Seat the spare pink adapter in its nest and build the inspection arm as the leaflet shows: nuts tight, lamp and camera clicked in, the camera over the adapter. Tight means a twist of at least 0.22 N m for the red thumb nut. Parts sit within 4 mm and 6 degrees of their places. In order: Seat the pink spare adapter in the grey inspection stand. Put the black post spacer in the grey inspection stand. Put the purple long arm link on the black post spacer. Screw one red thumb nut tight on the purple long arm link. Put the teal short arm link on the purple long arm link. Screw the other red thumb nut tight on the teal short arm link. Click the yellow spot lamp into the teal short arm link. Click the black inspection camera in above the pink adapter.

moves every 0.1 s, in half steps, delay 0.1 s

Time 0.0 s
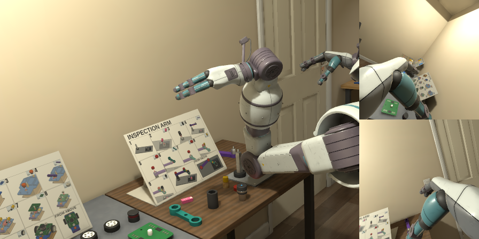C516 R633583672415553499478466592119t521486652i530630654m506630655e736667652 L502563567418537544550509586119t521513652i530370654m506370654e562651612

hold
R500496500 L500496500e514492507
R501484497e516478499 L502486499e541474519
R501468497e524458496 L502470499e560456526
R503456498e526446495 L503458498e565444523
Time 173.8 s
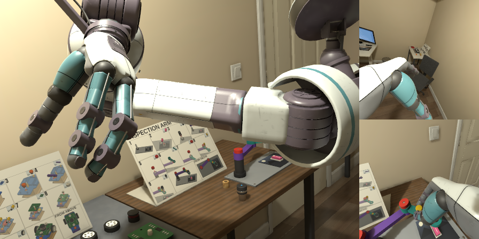C516 R579646671437577489485502599005t522539653i524575655m509556578e725567629 L460533359447569451433501574119t521514652i530370654m506370654e451550505

hold
hold
R500502500t503519495i503483495m500500501
R500506500t504528490i504474490
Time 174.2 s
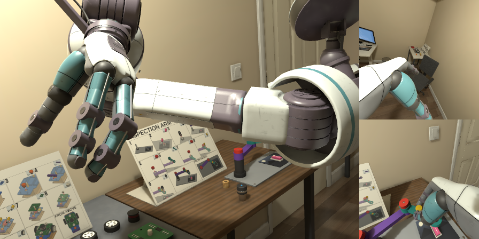C516 R579646671437577489485502599005t522539653i524575655m509556578e725567629 L460533359447569451433501574119t521514652i530370654m506370654e451549505

R500510500t504529489i505473489e500508500
R500514500i505472489e500514500
R502520501e500514500
R500522500e499510502
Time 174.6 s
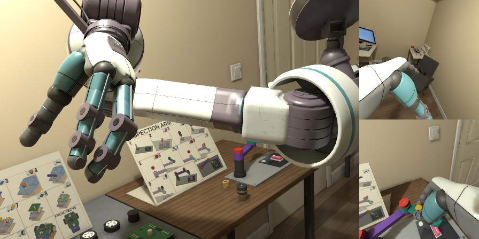C516 R579646671437577489485502599004t523541653i524575655m509556579e725569629 L460533359447569451433501574119t521514652i530370654m506370654e451549505

R500526500e497510503
R500528500e499514502
R499502502498500499500e502496501
hold
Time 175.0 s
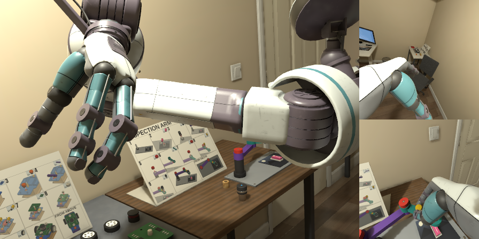C516 R579647671437577489485501599004t524541653i525575655m509556579e726570629 L461533358447569451433501574119t521514652i530370654m506370654e451550505

hold
hold
hold
hold
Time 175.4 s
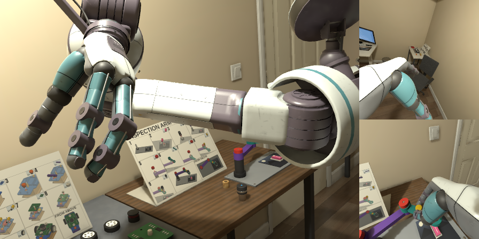C516 R579646671437577489485502599004t523540653i524575655m509556579e725569629 L460533359447569451433501574119t521514652i530370654m506370654e451550505

R500500500
R500496500
R500496500
hold
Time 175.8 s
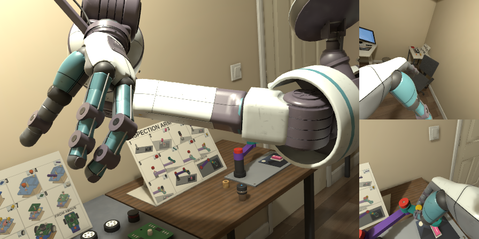C516 R579646671437577489485502599004t523540653i524575655m509556579e726569629 L460533359447569451433501574119t521514652i530370654m506370654e451550505

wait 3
Rt501515496i502485495
Rt501500500i500499500
Rt500499500i500501500
hold
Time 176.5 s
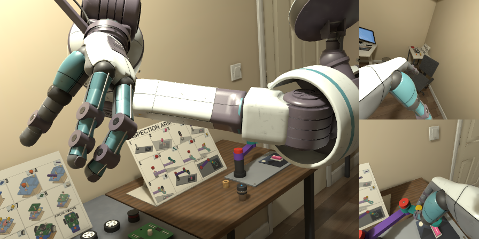C516 R579646671437577489485502599008t522538653i524577655m509556579e726569629 L460533359447569451433501574119t521514652i530370654m506370654e451550505

Rt500500499i500501500
hold
Rt500496500i499505500m500500501
Rt500491500i499509499m500501504
Rt500489500i499511499m500499508
Rt500489500i499511499m500499505
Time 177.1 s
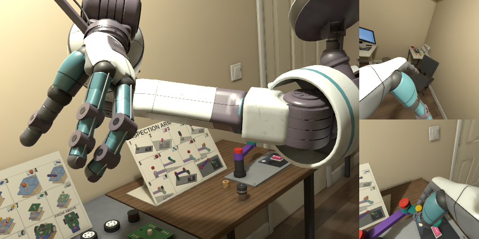C516 R579646671437577489485502599017t522532653i523584655m509556582e726569629 L460533359447569451433501574119t521514652i530370654m506370654e451550505

Rt499490500i498510500m500498508
Rt500492500i499508500m500499506
Rm500500506
hold
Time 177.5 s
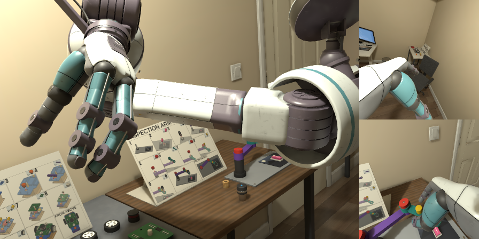C516 R579646671437577489485502599034t521520653i521596654m509554591e726569629 L460533359447569451433501574119t521514652i530370654m506370654e451550505

hold
hold
R500494500
R500484500
R500472500
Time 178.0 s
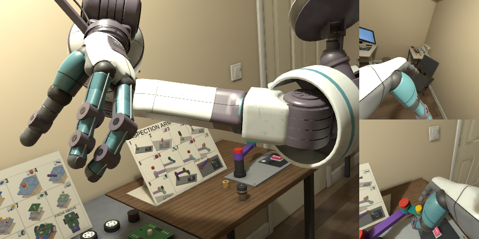C516 R579645671437577489485502599036t522519653i522597654m509554593e726569628 L460533359447569451433501574119t521514652i530370654m506370654e451550505

R501460498
R494456483500496500500
R484460459500488500500
R472474430500482500500
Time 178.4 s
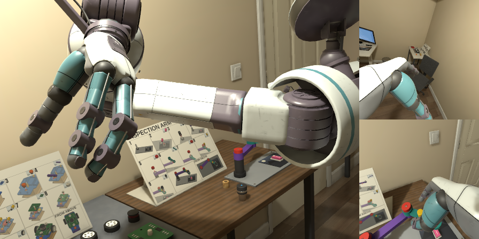C516 R578637668437577487483502599036t522519653i522597654m509554593e728568627 L460533359447569451433501574119t521514652i530370654m506370654e451550505

R464490408500478500500
R460504396500476500500e483492515
R458514395500474500500
R458520395500474500500
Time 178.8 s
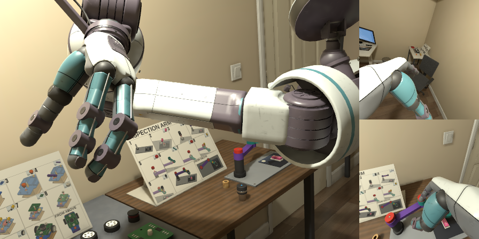C516 R571635648440577478467502595036t522519653i522597654m509554593e724567630 L460533359447569451433501574119t521514652i530370654m506370654e451549505

R458526395500474500500
R458528397499474502500e452504533
R459532399499476502500e445506536
R456536400499476502500e441514539
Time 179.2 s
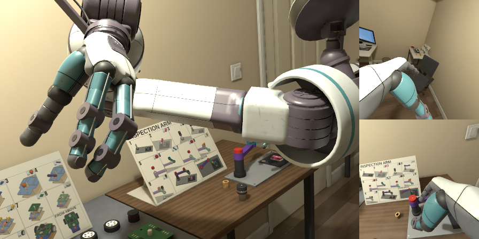C516 R563640625445577468450501587036t522519653i522597654m509554593e714568637 L460533359447569451433501574119t521514652i530370654m506370654e451549505

R455540402499474502500e430522539
R457542409499476502500e429530536
R461548420500478500500e439550529
R466542439500482500500e455564516
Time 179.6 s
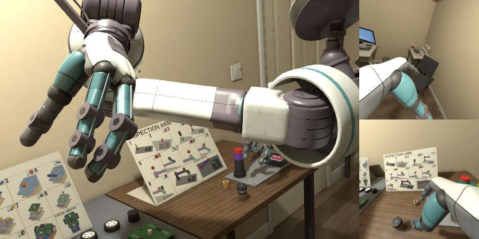C516 R554649605451577459436501577036t522519653i522597654m509554593e700575645 L460533359447569451433501574119t521514652i530370654m506370654e451549505

R475536460499486502500e474560507
R487524480499492502500e488538502
Re496518499
hold
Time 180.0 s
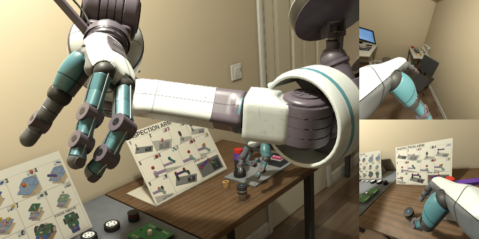C516 R549656596455576454429500571036t522519653i522597654m509554593e696583646 L460533359447569451433501574119t521514652i530370654m506370654e451549505

hold
hold
hold
R492510493t500504500i500497500e489520500
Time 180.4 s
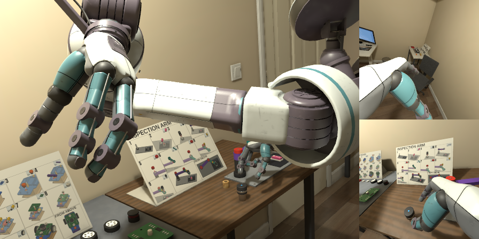C516 R549656597454576454429500571036t522519653i522597654m509554593e696583645 L460533359447569451433501574119t521514652i530370654m506370654e451549505

R483520484e483544500
R477530478t500512499i501489499m500500497e477560499
R473532476t500501500i500499500m499500500e473562498
R473532476t500505500i500495500m500500499e477568493
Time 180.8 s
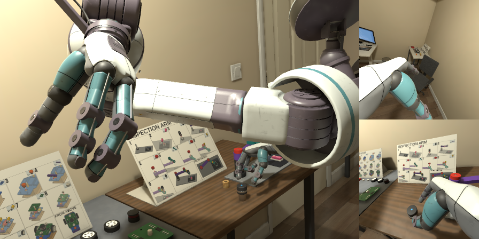C516 R545661592455576454429501571024t522527652i522589654m509554591e691594645 L460533359447569451433501574119t521514652i530370654m506370654e451550505

R477526478t499496501i499503501m500500502e484570487
R485522483t500497501m500500501e493558486
R490512492e496536490
R495506496i500501500
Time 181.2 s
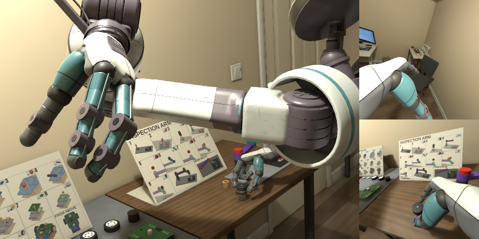C516 R541665589454576454429500571029t521524653i522592655m508554593e688605643 L460533359447569451433501574119t521514652i530370654m506370654e451549505

hold
R500500500
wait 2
Rt500503500i500497500
Rt500506500i501494500
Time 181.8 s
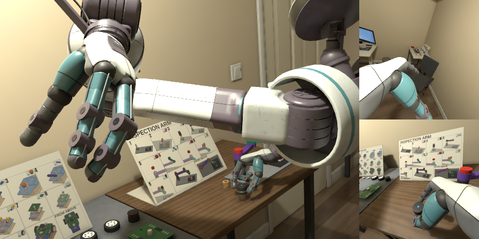C516 R541666589454576454430500571029t522524653i522592655m508554593e688606643 L460533359447569451433501574119t521514652i530370654m506370654e451549505

hold
Rt500505500i501494500
Rt499504500i500494500
Rt500504500i500494500
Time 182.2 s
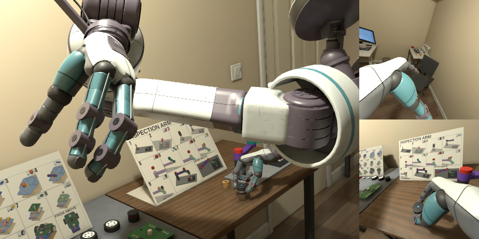C516 R541666589454576454430500571020t522530654i523585655m508554593e688606643 L460533359447569451433501574119t521514652i530370654m506370654e451549505

Rt500502499i500497499
Rt501507498i501493498m500500498
Rt501513497i502488497m500499496
Rt501515497i502487497
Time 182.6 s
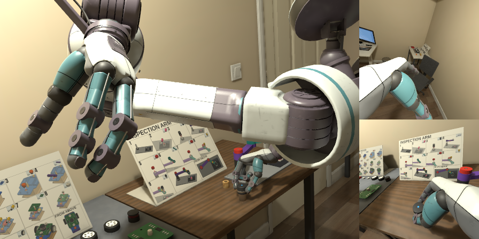C516 R541666589454576454430500571018t522531653i523584655m508554591e688606643 L460533359447569451433501574119t521514652i530370654m506370654e451549505

R500498500i502486497m500500496
R500490500m500500496
R502480501m500500496
R506460507500506500500m500500496
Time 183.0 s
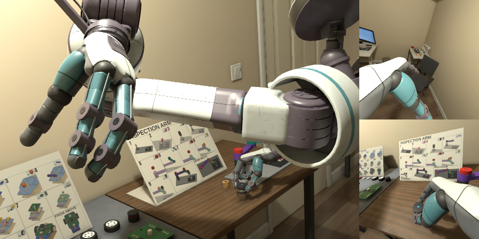C516 R541664589454576454430500571017t521531653i523583655m509554586e689605643 L460533359447569451433501574119t521514652i530370654m506370654e451549505

R510442517500512500500
R526430536500516500500t502514497m500500496
R540426557500518500500e559442493
R553432573500520500500m500501497e576436483
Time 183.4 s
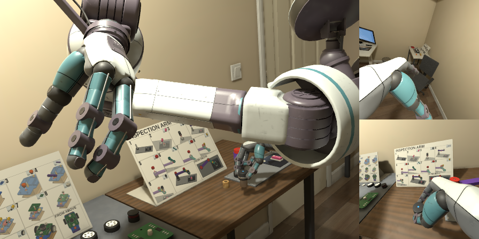C516 R546650597449576460438500578017t521531653i523583655m509554581e697597643 L460533359447569451433501574119t521514652i530370654m506370654e451549505

R555440583500522500500e581442475
R559452589500522500500e583446466
R560458591500522500500m500501498e580450461
R560462591500522500500e577456458
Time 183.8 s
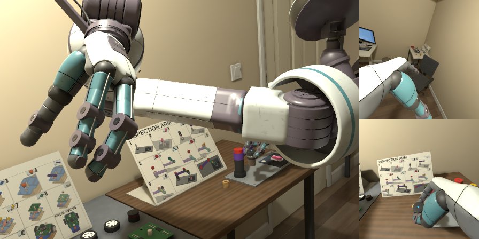C516 R558639616443576468452500587017t521531653i523583655m509555579e714585636 L460533359447569451433501574119t521514652i530370654m506370654e451549505

R561468594500522500500e569458457
R563474594500522500500
R563476596500522500500
R563480594500522500500
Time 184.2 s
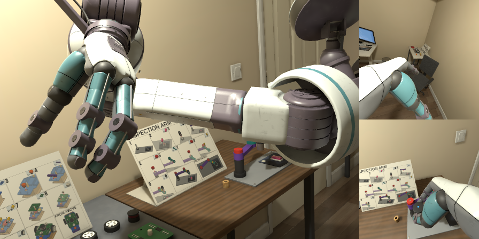C516 R571633636439576478466501594018t521531653i523583655m509556578e728577626 L460533359447569451433501574119t521514652i530370654m506370654e451549505

R563486596500522500500
R563490594500522500500
R563494596501522498500
R559504589501522498500
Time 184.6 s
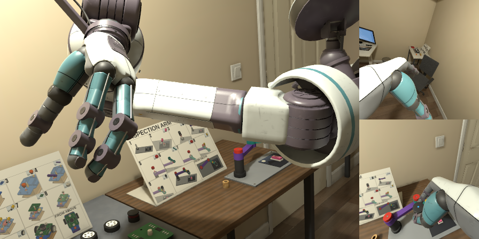C516 R584631657436576487482501598018t521531653i523583655m509556578e737573618 L460533359447569451433501574119t521514652i530370654m506370654e451549505

R549512576500518500500
R534520555500514500500
R520524532500510500500
R507516514503506499500
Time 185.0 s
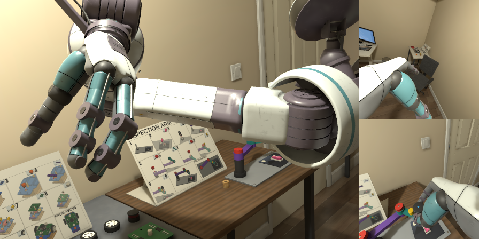C516 R592634670435576494492502600018t521531653i523583655m509556578e739573616 L460533359447569451433501574119t521514652i530370654m506370654e451549505

R503506503
hold
hold
hold
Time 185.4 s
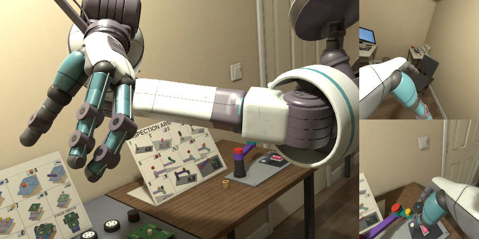C516 R593635670436576495493500600018t521531653i523583655m509556578e739573616 L460533359447569451433501574119t521514652i530370654m506370654e451549505

hold
R498500499
R496502499
R496504500498500499500
R497508501
R497508501
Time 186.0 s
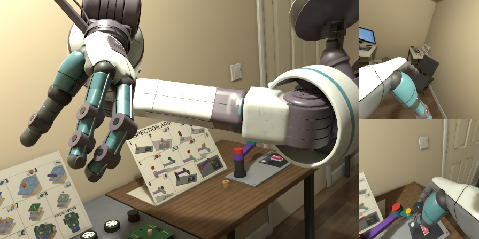C516 R592636670436576495493501600018t521531653i523583655m509556578e739573616 L460533359447569451433501574119t521514652i530370654m506370654e451549505

R498510499
R500510500
R500510500
R500510500
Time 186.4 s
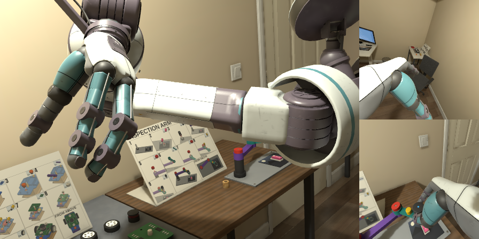C516 R592638670436576495493501600018t521531653i523583655m509556578e738574617 L460533359447569451433501574119t521514652i530370654m506370654e451549505

R500510500
R500510500
R500510500
R500512500
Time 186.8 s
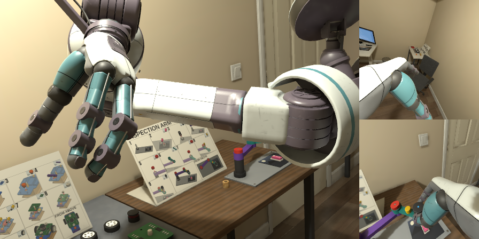C516 R591640670436576494493501600018t521531653i523583655m509556578e738574617 L460533359447569451433501574119t521514652i530370654m506370654e451549505

R500512500
R500510500
R500510500t503514497
R500510500
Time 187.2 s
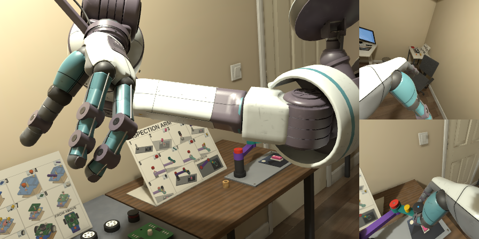C516 R592642670436576495493501600018t521531653i523583655m509556578e737575618 L460533359447569451433501574119t521514652i530370654m506370654e451549505

R500510500
R500508500
hold
R500502500
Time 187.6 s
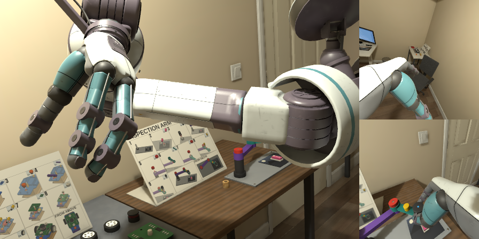C516 R592644670436576494493501600018t522531653i523583655m509556578e737575618 L460533359447569451433501574119t521514652i530370654m506370654e451549505

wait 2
Rt502517496i502484496m500500501
R500506500t503526493i504475492
R500510500t503529492i504473491
R500514500t503530491i504472490
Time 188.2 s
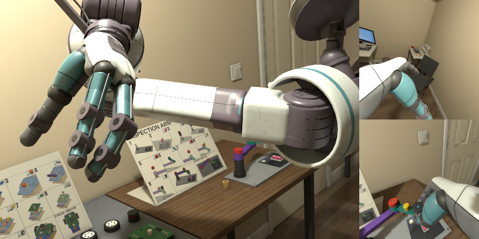C516 R592645670436576495493501600017t523532653i524583655m509556579e737575618 L460533359447569451433501574119t521514652i530370654m506370654e451549505

R500518500
R500520500
R498524499
R498526499
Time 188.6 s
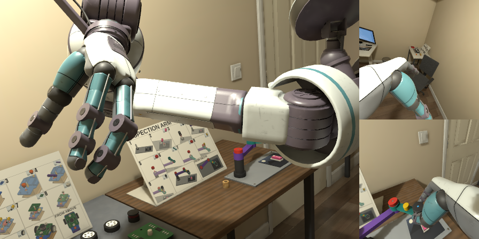C516 R592646670435576495493500600017t524532653i523582654m509556579e737576618 L460533359447569451433501574119t521514652i530370654m506370654e451549505

R499498502
hold
hold
hold
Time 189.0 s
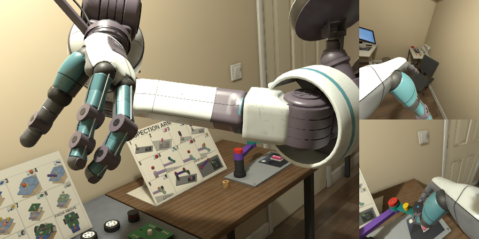C516 R592645670436576495493501600017t524531653i523582654m509556579e737575618 L460533359447569451433501574119t521514652i530370654m506370654e451550505

hold
hold
R497500501
R497496501
